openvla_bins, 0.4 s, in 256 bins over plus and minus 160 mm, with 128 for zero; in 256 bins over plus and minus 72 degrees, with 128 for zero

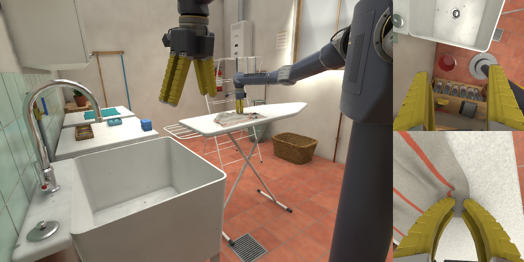R 318 -137 1509, 6 95 30, 8 -30 95, 15. L -15 -75 499, -6 92 40, 66 -26 70, 110. Camera 679, -6 -95 -30

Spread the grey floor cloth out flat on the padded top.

145 113 170 133 86 115 29 128 128 128 128 128 128 255
